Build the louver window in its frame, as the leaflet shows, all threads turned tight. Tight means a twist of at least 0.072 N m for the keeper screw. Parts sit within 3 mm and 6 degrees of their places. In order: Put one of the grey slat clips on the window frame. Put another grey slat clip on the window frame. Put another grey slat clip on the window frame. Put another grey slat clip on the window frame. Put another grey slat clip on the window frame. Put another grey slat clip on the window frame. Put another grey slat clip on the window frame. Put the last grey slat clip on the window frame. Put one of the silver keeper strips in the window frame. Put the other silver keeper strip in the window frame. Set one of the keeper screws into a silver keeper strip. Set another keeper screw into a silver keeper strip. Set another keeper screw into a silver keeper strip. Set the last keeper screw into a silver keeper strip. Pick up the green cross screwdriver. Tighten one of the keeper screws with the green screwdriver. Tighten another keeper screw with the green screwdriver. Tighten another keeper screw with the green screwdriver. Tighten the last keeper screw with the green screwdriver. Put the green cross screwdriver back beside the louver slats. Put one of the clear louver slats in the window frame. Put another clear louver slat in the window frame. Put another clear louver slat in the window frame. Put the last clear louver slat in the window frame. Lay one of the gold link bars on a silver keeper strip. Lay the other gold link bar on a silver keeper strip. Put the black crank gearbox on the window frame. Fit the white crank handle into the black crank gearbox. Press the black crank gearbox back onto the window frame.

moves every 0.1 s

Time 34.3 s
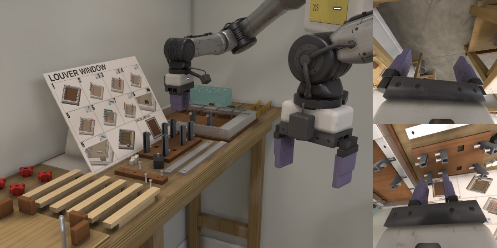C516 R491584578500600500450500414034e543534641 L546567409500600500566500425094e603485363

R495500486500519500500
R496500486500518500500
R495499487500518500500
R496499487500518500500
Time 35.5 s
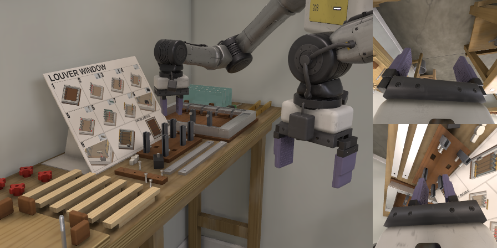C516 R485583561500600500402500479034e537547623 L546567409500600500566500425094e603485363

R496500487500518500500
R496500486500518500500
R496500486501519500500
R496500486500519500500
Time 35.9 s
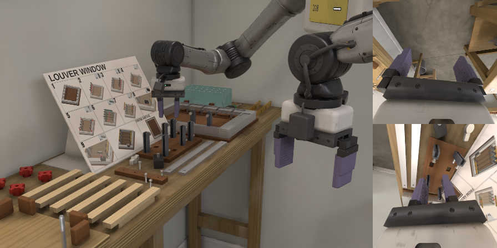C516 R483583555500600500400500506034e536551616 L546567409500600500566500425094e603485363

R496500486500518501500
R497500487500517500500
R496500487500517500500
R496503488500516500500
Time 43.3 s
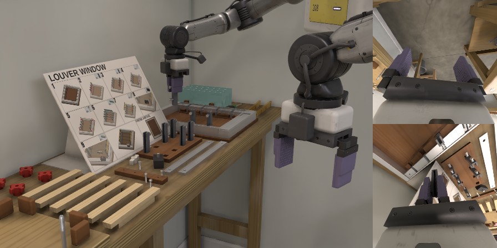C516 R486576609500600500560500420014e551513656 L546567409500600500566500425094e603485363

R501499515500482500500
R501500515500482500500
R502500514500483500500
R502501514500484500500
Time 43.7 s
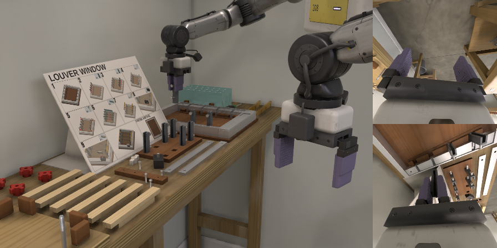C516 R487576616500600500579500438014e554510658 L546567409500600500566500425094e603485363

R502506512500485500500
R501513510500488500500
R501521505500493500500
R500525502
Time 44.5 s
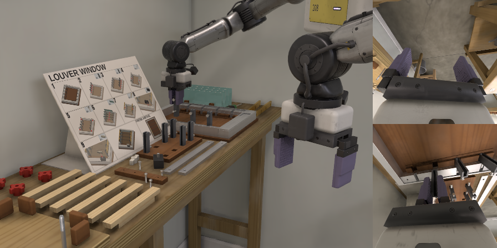C516 R487590620501600500588499453014e554515657 L546567409500600500566500425094e603485363

R500505500
hold
R500500500
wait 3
R501500501
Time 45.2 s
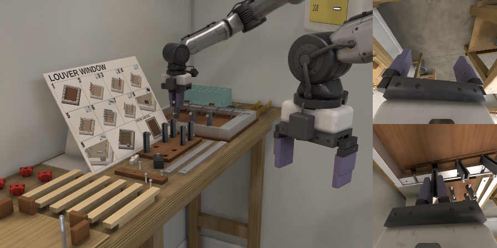C516 R487592620500600500588500453014e554515656 L546567409500600500566500425094e603485363

R501502500
R501504500
R500506499
R500506500
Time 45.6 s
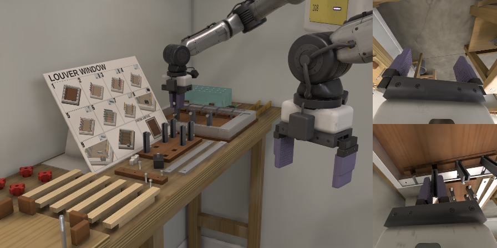C516 R488593620500600500588499453014e554516656 L546567409500600500566500425094e603485363

R500505500
R500506499
R500505500
R500505500
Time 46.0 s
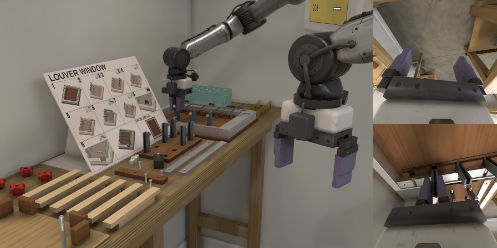C516 R488595620501600500588499453014e554517655 L546567409500600500566500425094e603485363

R500505500
R500505499
R500505500
R499505500
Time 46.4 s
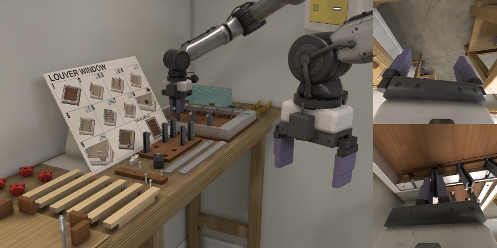C516 R488597620500600500588500453014e554518655 L546567409500600500566500425094e603485363

R500506500
R500505500
R500505500
R500505500
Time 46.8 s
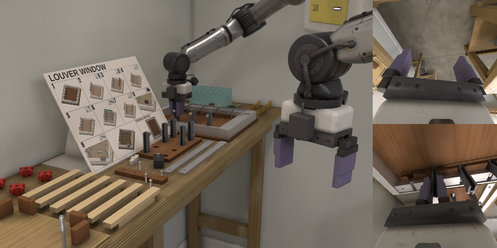C516 R488600620500600500588500453014e553519654 L546567409500600500566500425094e603485363

hold
R500500500
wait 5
R500500500500500500520
hold
hold
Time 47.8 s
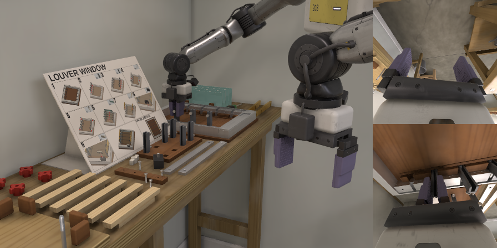C516 R488600620500600500588500453014e553520654 L546567409500600500566500425094e603485363

hold
hold
hold
hold
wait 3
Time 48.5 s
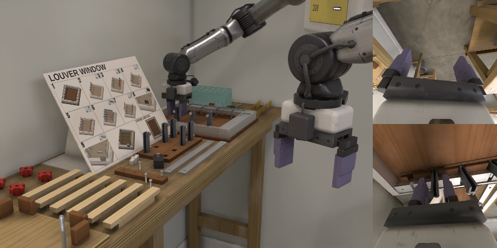C516 R488600620500600500588500453034e553520654 L546567409500600500566500425094e603485363

R501493500
R501484500
R500472500
R500466499500501500500
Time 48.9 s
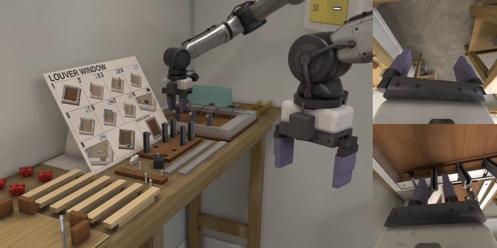C516 R488594620500600500588500453034e554516656 L546567409500600500566500425094e603485363

R499469495500506500500
R497479490500513500500
R495489487500517500500
R494497486500518500500
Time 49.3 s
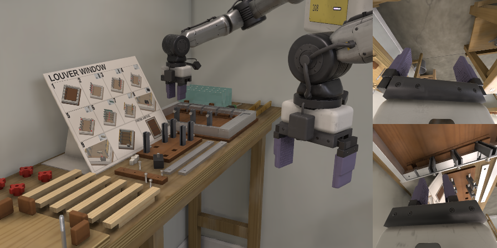C516 R487584616500600500580500439034e554514657 L546567409500600500566500425094e603485363

R495500486500518500500
R495501486500519500500
R495500486500519500500
R495500486500518500500
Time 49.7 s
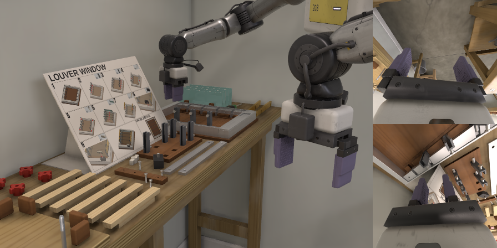C516 R485584610500600500560500420034e551518654 L546567409500600500566500425094e603485363

R495500486500518500500
R495500486500518500500
R495500485500518500500
R495500486500519500500
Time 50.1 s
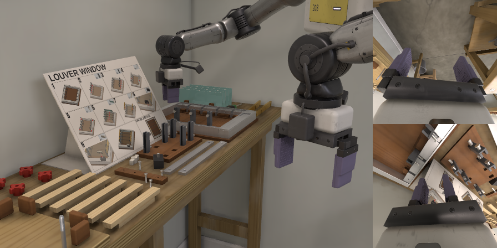C516 R483584605500600500539500408034e548522651 L546567409500600500566500425094e603485363

R495500486500519500500
R496500487500518500500
R495501486500518500500
R495501486500518500500
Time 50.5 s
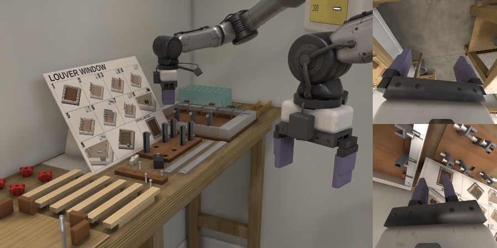C516 R481584599500600500509500400034e545526647 L546567409500600500566500425094e603485363

R495500486500518500500
R495499487500518500500
R495499487500519500500
R496500486500519500500
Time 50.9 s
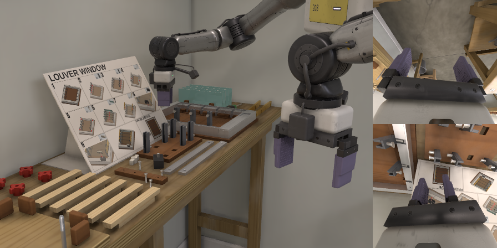C516 R478584593500600500481500402034e543531643 L546567409500600500566500425094e603485363

R496500485500518500500
R496500485500518500500e493507490
R495500486500518500500
R495500486500518500500
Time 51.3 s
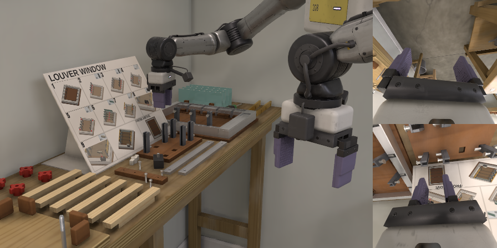C516 R476584586500600500456500410034e540534638 L546567409500600500566500425094e603485363

R495500486500518500500
R495500486500519501500
R495500487500519500500
R496500487500518500500
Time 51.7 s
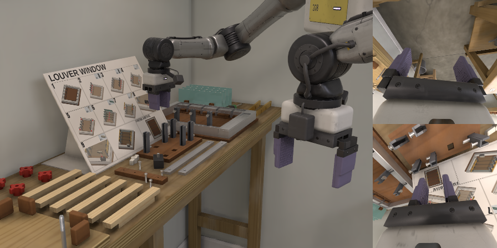C516 R474584581500600500432500426034e537538633 L546567409500600500566500425094e603485363

R496500487500518500500
R496501487500518500500
R496501487500518500500
R496500485500518500500
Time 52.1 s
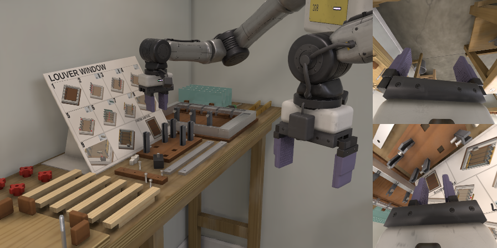C516 R473584575500600500415500447034e535542627 L546567409500600500566500425094e603485363

R496499486500518500500
R495499486500518501500
R495500486500519500500e494506487
R496500486500519500500
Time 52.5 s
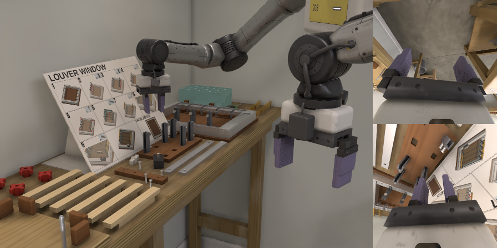C516 R471584569500600500404500472034e533545621 L546567409500600500566500425094e603485363

R495500486500518500500
R495500487500518500500
R495500487500518500500
R495500486500518500500
